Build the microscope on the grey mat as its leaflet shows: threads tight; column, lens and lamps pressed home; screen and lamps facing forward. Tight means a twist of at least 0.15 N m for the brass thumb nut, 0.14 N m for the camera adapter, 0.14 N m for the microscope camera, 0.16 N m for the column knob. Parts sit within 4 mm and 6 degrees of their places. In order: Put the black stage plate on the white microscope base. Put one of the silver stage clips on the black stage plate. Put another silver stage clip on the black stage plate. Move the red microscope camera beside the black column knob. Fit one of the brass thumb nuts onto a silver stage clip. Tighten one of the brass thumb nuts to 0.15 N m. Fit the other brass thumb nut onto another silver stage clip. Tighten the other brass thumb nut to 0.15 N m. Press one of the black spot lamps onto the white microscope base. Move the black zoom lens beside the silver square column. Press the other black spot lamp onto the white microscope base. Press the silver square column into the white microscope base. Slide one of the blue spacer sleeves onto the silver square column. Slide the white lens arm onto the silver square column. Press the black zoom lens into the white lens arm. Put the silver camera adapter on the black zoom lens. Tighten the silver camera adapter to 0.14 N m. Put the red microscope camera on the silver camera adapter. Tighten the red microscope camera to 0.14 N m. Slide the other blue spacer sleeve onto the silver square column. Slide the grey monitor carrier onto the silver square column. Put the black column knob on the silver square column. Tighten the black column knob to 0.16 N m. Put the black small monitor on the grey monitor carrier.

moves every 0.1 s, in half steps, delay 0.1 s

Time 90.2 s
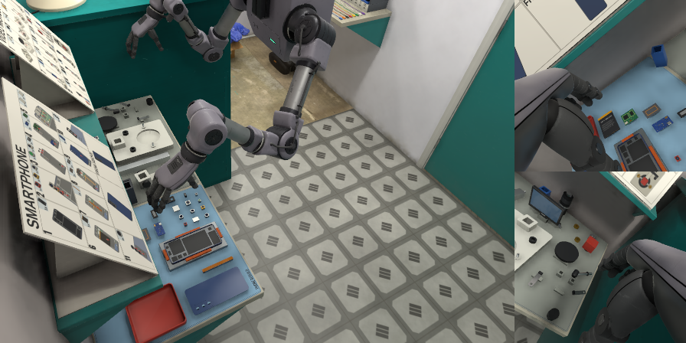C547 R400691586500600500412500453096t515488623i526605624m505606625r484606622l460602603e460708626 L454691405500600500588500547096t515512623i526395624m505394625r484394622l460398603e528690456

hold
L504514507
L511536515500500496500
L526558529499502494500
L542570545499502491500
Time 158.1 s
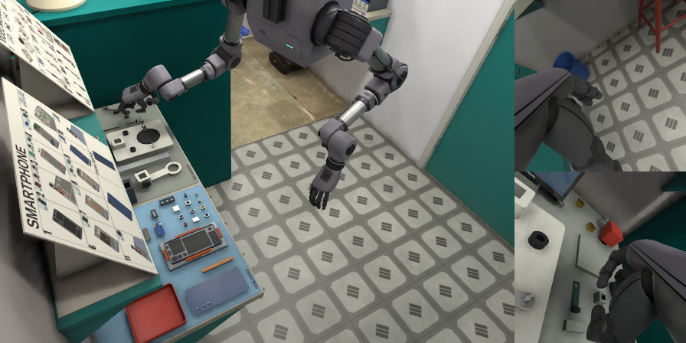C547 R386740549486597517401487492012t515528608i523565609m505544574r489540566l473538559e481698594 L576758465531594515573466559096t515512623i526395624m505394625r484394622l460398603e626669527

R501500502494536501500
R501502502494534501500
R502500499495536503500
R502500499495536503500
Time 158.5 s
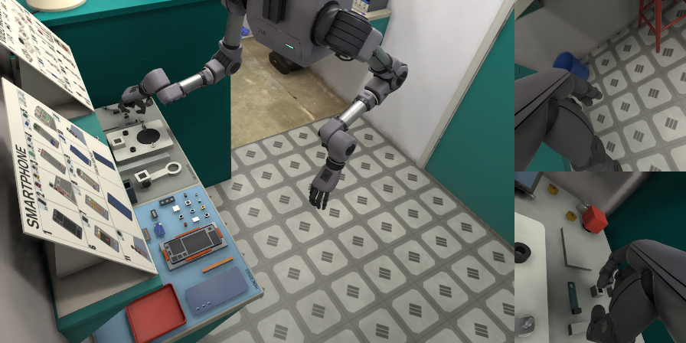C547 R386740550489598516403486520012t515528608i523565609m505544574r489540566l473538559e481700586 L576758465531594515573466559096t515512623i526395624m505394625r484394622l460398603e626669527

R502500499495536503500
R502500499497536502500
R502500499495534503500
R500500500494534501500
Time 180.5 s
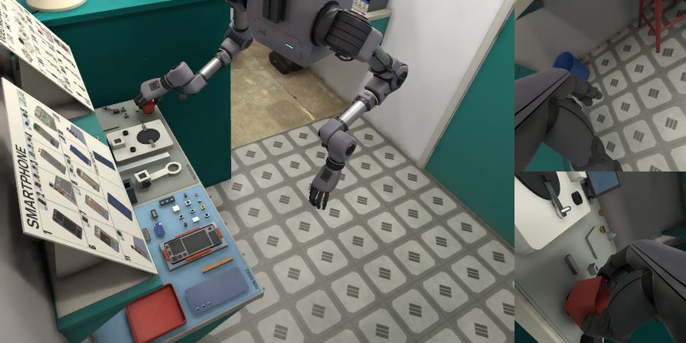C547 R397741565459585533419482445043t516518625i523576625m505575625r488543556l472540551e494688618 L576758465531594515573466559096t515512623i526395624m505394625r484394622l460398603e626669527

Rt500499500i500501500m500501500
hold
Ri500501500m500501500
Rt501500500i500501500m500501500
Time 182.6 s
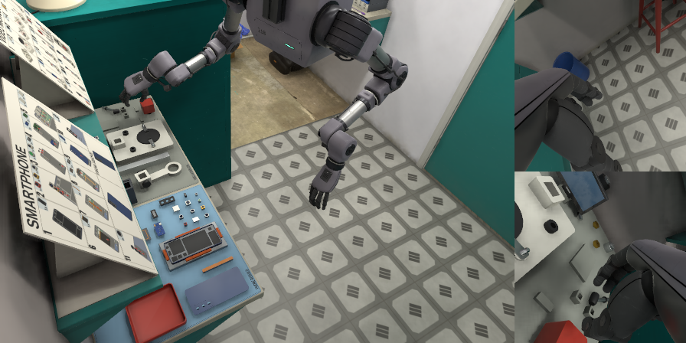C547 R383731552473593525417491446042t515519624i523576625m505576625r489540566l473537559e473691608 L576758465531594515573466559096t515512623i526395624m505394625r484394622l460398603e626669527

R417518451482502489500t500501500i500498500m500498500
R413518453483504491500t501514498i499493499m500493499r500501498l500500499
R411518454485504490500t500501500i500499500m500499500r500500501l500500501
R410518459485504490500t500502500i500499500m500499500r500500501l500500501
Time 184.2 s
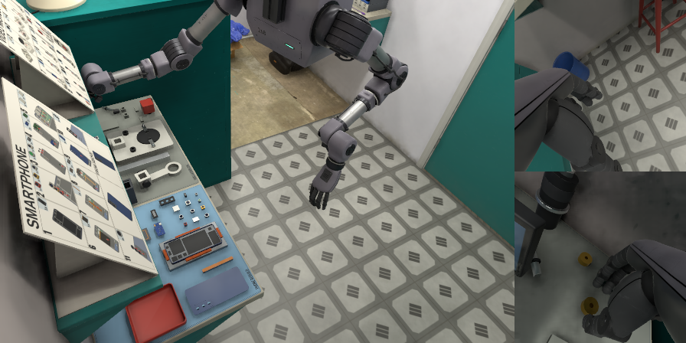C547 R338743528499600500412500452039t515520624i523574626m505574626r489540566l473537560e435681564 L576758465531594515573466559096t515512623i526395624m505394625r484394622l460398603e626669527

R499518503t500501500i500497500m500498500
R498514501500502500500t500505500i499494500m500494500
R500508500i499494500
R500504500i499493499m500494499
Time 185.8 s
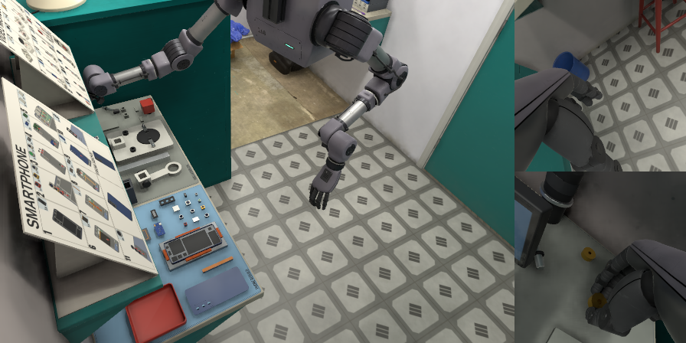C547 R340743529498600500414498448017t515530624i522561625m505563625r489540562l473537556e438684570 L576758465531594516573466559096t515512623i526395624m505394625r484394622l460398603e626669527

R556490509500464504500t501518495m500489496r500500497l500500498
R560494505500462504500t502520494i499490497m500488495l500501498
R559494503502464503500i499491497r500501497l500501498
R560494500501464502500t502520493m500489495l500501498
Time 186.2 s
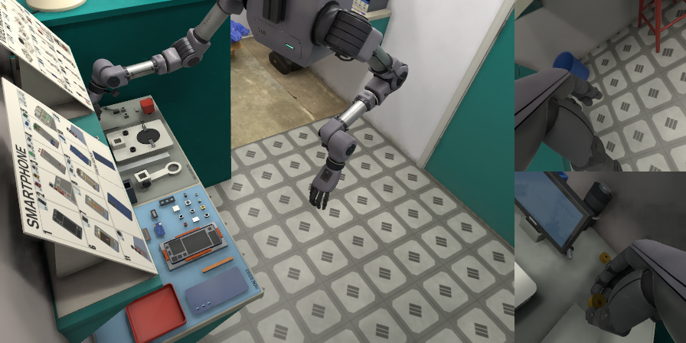C547 R352741531493600501431496428017t515530624i522560625m505562625r489540559l473538554e445687584 L576758465531594516573466559096t515512623i526395624m505394625r484394622l460398603e626669527

R559494498500462500500l500501498
R559492498501462497500r500501499
R554490497502464496500
R548488495504462495500
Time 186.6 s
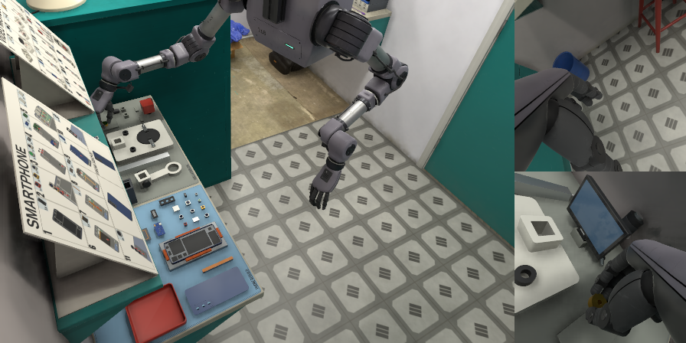C547 R365739531493600500453497412016t515530624i522560625m505562625r488541556l473539552e449687593 L576758465531594516573466559096t515512623i526395624m505394625r484394622l460398603e626669527

R541486495504464495500r500501499l500501499
R536484498503464494500
R531484501505464493500
R528484500505464493500
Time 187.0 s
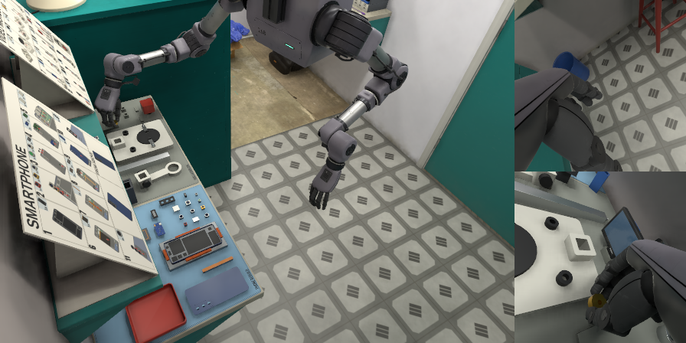C547 R374736530496600502479501402016t515530624i522560625m505562625r488543555l472540551e447684596 L576758465531594516573466559096t515512623i526395624m505394625r484394622l460398603e626669527

R526484501504466495500
R527486503504464495500
R528488505503464494500
R527488503501464495500
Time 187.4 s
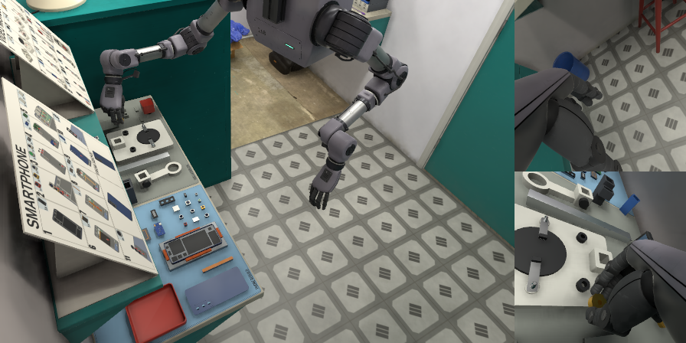C547 R381733531498600505506505400016t515530624i522560625m505562625r488543555l472540551e445683597 L576758465531594516573466559096t515512623i526395624m505394625r484394622l460398603e626669527

R529490506501464497500
R530492508501464497500
R532494507500464496500
R531494505498464497500
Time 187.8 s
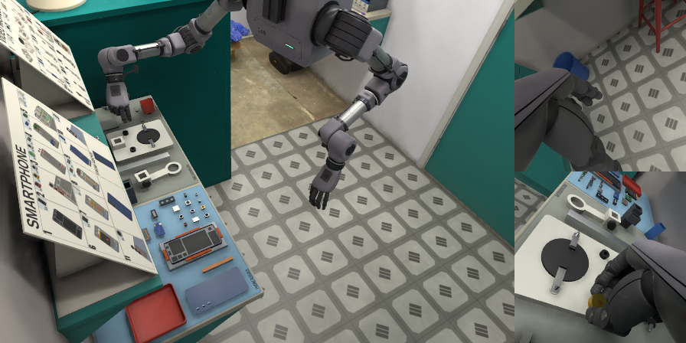C547 R387731532499600505533505406016t515530624i522560625m505562625r488543555l472540551e443682597 L576758466531594516573466559096t515512623i526395624m505394625r484394622l460398603e626669527

R532496507496464498500
R533500509495464496500
R533506509495466496500
R531512505494468497500
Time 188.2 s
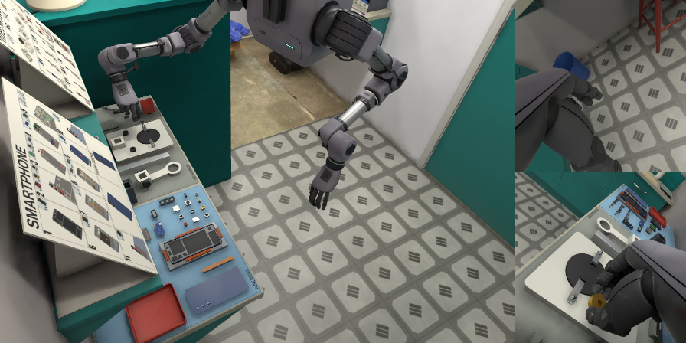C547 R394730534499600502558502418016t515530624i522560625m505562625r488543555l472540551e444682597 L576758465531594516573466559096t515512623i526395624m505394625r484394622l460398603e626669527

R521526504496478498500
R511534503499490498500
R504524500500496500500
hold
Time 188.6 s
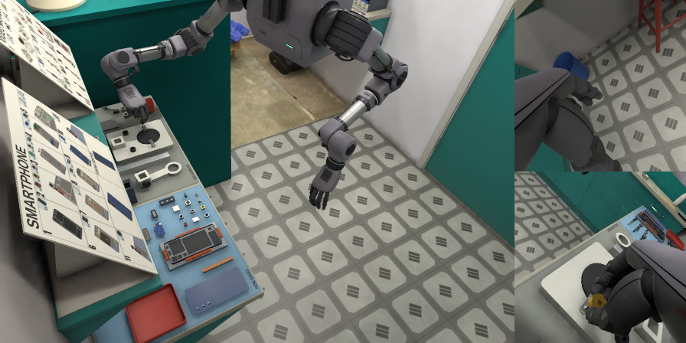C547 R399736534501600499568499427016t515530624i522560625m505562625r488543555l472540551e446684594 L576758465531594515573466559096t515512623i526395624m505394625r484394622l460398603e626669527

hold
hold
R502502499499500503500
R503504498496500505500
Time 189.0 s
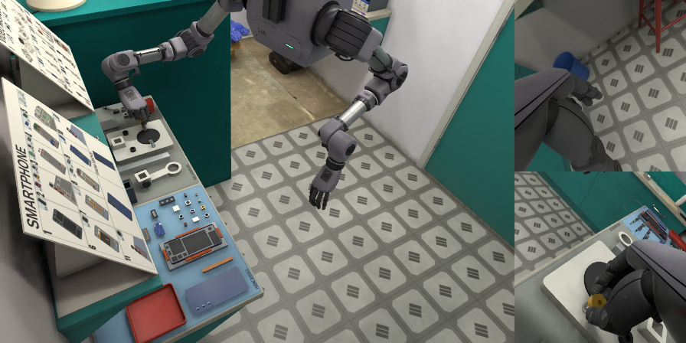C547 R399737534500600499569500427016t515530624i522560625m505562625r488543555l472540551e446684595 L576758465531594515573466559096t515512623i526395624m505394625r484394622l460398603e626669527

R503504498
R500502500
hold
Rt502519494m500488494
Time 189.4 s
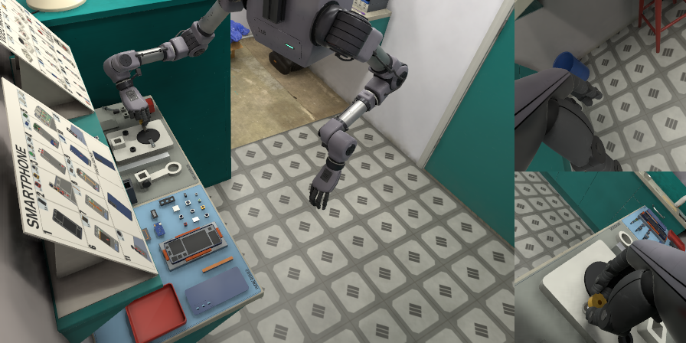C547 R399737534498600498569500427016t515530624i522560625m505562625r488543555l472540551e447685596 L576758465531594515573466559096t515512623i526395624m505394625r484394622l460398603e626669527

hold
hold
R500502500
R500506500
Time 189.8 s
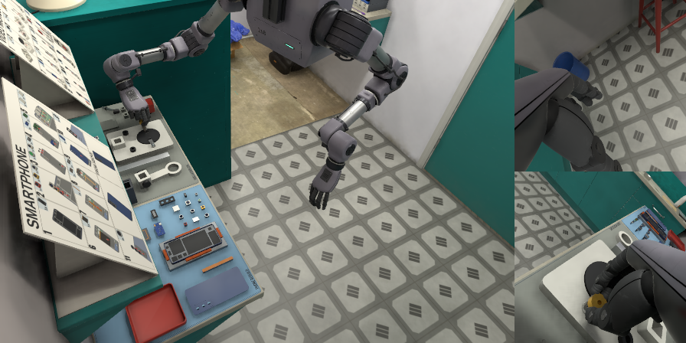C547 R399737534498600498569500427016t516530624i522560625m505562625r488543555l472540551e447685595 L576758465531594515573466559096t515512623i526395624m505394625r484394622l460398603e626669527

R500510500
R499510498
R499508498
R500506500499500503500
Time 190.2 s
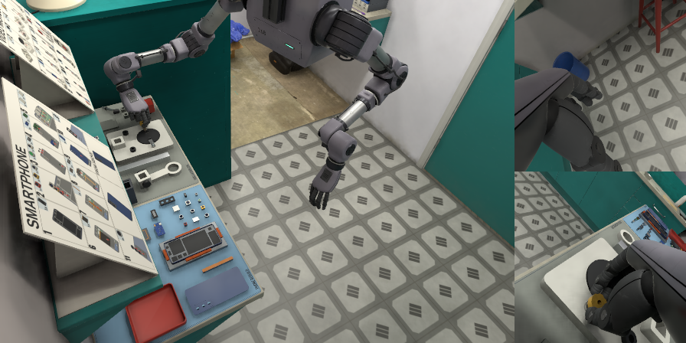C547 R399740534498600498569499427016t516530624i522560625m505562625r488543555l472540551e447685594 L576758465531594515573466559096t515512623i526395624m505394625r484394622l460398603e626669527

R500506500
R500508500
R500500500
R500498500
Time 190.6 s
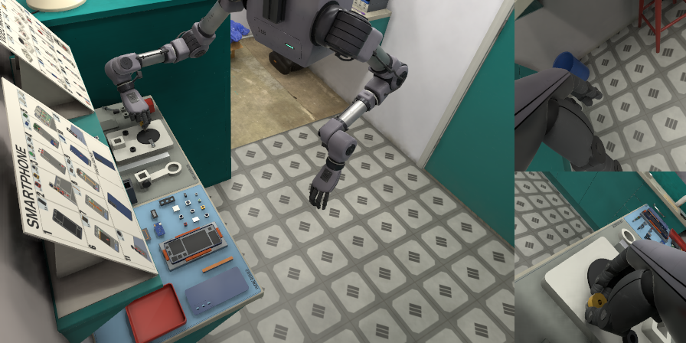C547 R399740534497600497569500427016t516530624i522560625m505562625r488543555l472540551e448685595 L576758465531594515573466559096t515512623i526395624m505394625r484394622l460398603e626669527

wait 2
Rt500520493m500489495
hold
Rt500515496i500494498m500492497
Rt500505499i500498499m500497499
R499498498t501500500i500501500m500500499
Rt500499500m500501500
Ri500501500
R496500500502500496500t500499500m500501500
R493500500505500493500t499503500m500499500r500497511l501498509
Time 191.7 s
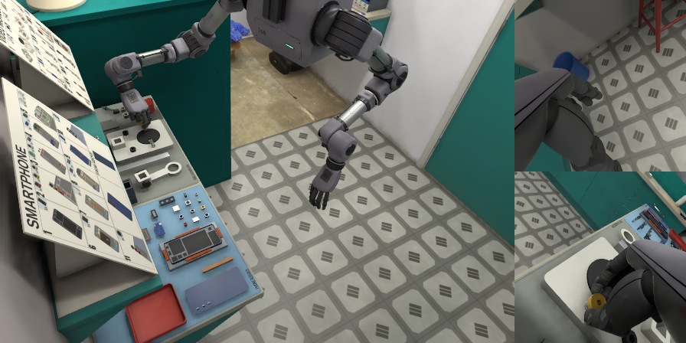C547 R399739534497600498569500427021t516527624i522562625m505564625r488543555l472540551e447685594 L576758465531594516573466559096t515512623i526395624m505394625r484394622l460398603e626669527

Rt500508498i500497499m500497499r500498509l501498508
Rt500512497i500495499m500495498r500499505l500499504
Rt501513496i499493498m500494497r500500497l500500498
R497500499r500500497
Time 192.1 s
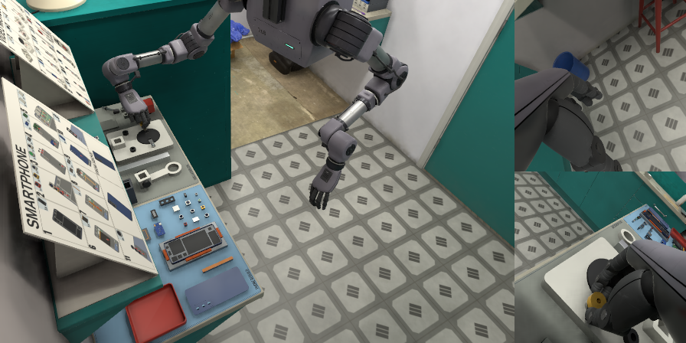C547 R398740534501600500569499427019t515530624i522563625m505564625r489540563l473538557e446686592 L576758466531594516573466559096t515512623i526395624m505394625r484394622l460398603e626669527

Rm500494498r500500497l500500498
Rr500501497l500500498
Rt500511497l500501498
hold
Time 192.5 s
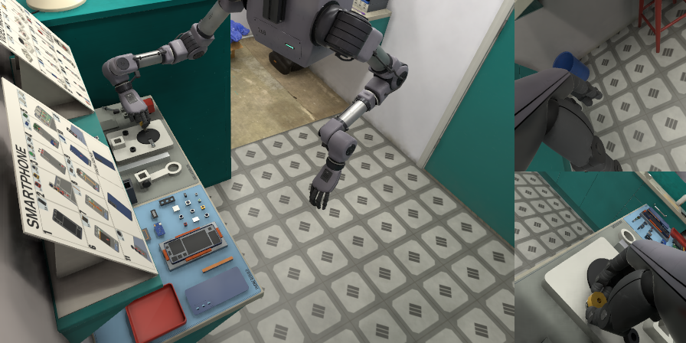C547 R398740534501600500569499427018t516531624i522563625m505564625r488541559l473538554e446686592 L576758466531594516573466559096t515512623i526395624m505394625r484394622l460398603e626669527

R497500499500508500500r500501498l500501498
R497500499501546502500
R499500498501586502500
R500500500500604500500i499492498r500501499l500501499
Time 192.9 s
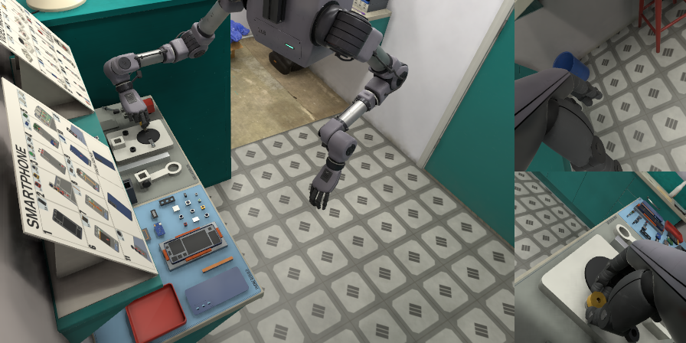C547 R398740534500600501550500413018t516530624i522563625m505563625r488542557l473539552e450684602 L576758465531594516573466559096t515512623i526395624m505394625r484394622l460398603e626669527

R500500500498608501500
R500500500499610503500
R500500500498606501500
R499500498498608501500
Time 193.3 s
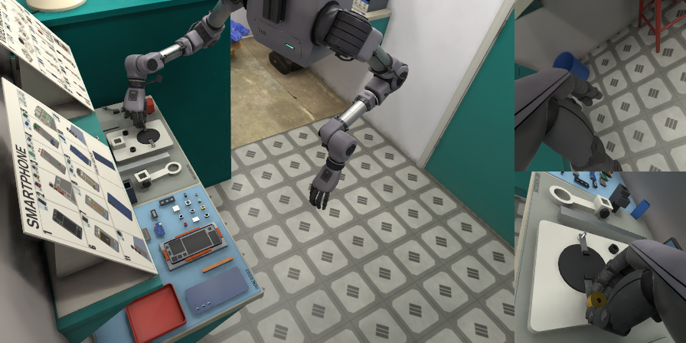C547 R399740534501600501473501404018t515530624i522563625m505563625r488543556l472540551e464686612 L576758465531594516573466559096t515512623i526395624m505394625r484394622l460398603e626669527

R499500498501610502500
R498500501501608502500
R498500501501610502500
R498502501504608502500
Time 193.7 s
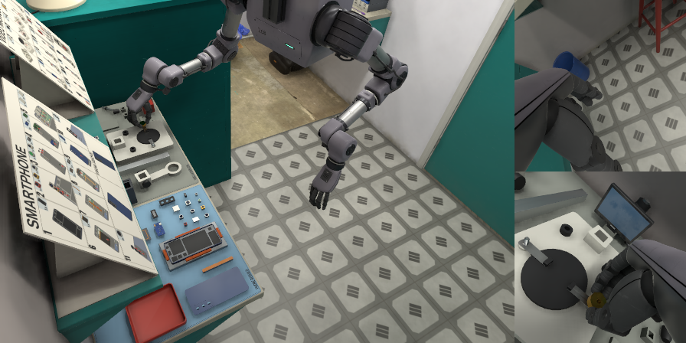C547 R399740534501600499411501454018t515530624i522563625m505563625r488543556l472540551e483698595 L576758465531594515573466559096t515512623i526395624m505394625r484394622l460398603e626669527

R500502500504608502500
R500500500503610501500
R498500501502610499500
R499502503503612498500t502512497
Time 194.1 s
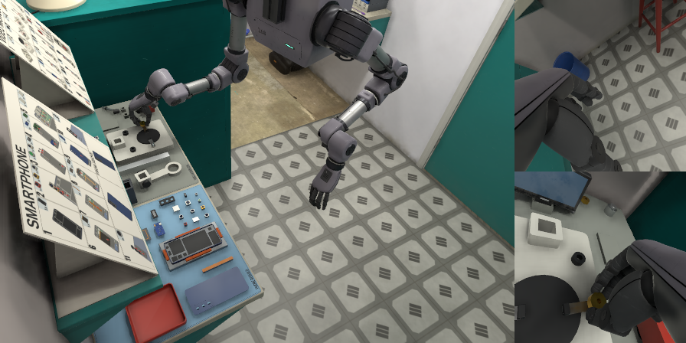C547 R398740533501600498406501533018t515530624i522562625m505563625r488543556l472540551e487703570 L576758465531594515573466559096t515512623i526395624m505394625r484394622l460398603e626669527

R501502502504608500500t502509498i500495499m500496499
R501500502504610500500t500503500i500499500m500499500
R501500502502594499500t499500500i500501500m500501500
R502502499502518499500t499499500
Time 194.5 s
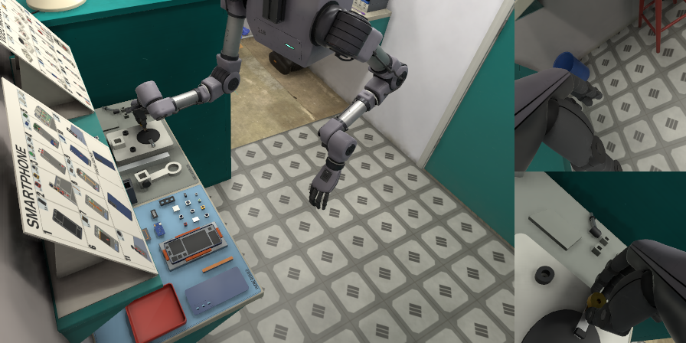C547 R398740533500600499459500591019t515529624i522563626m505564625r488543556l472540551e475700554 L576758465531594515573466559096t515512623i526395624m505394625r484394622l460398603e626669527

R503502501502438499500i500501500m500501500
R505502501501400497500t500499500i500501500
R503500501500394500500t500497500i500503500m500503500
R500500500498392501500t500495500i501506500m500504500r500499503l500499502
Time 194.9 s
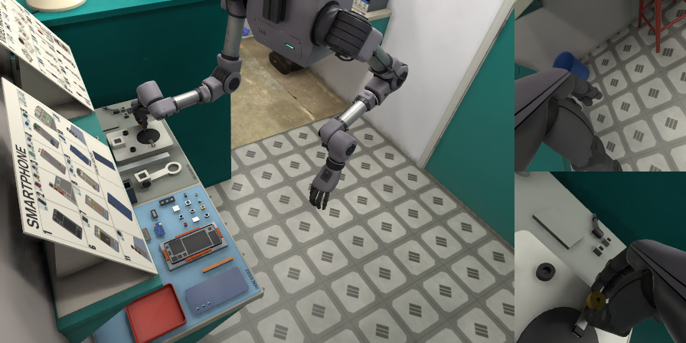C547 R398740534501600500425501566022t515528624i522565626m505565625r488543556l472540551e485703565 L576758466531594516573466559096t515512623i526395624m505394625r484394622l460398603e626669527

R501500502498392501500m500504500r500498506l500498505
R501498502498394501500t500498500i500503500r500497507l501498506
R499498503498394501500r500499506l500499505
R498498501497392502500r500500504l500500504
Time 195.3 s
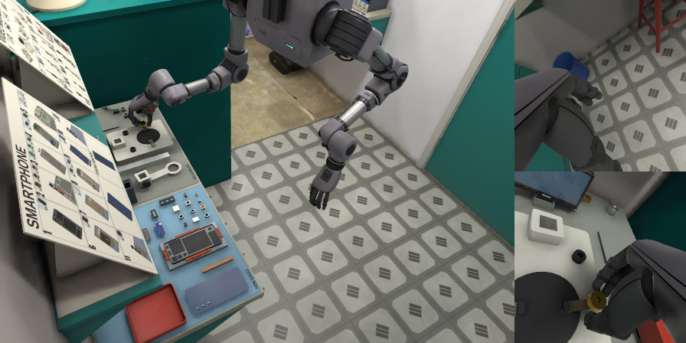C547 R398740534501600501400501492031t514524624i523570626m505569625r489540562l473538556e487701587 L576758465531594516573466559096t515512623i526395624m505394625r484394622l460398603e626669526

R500498500496390500500r500500503l500500502
R501496502497392499500
R500496500497392499500
R498498501497392499500
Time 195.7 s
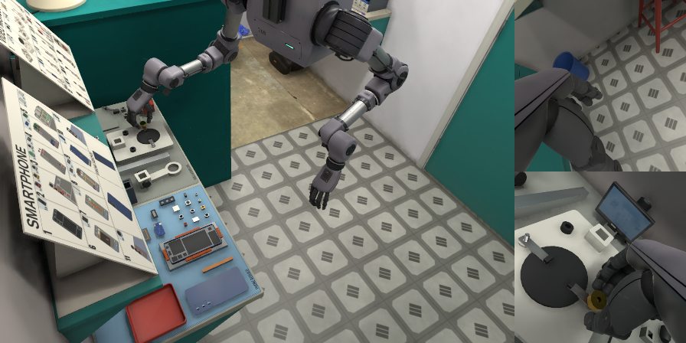C547 R399740534500600501437501422031t514524624i523570626m505569625r489540566l473538559e470690609 L576758465531594516573466559096t515512623i526395624m505394625r484394622l460398603e626669526

R498498501497392499500
R498496501497392499500
R497496499496392498500
R499496498498392497500
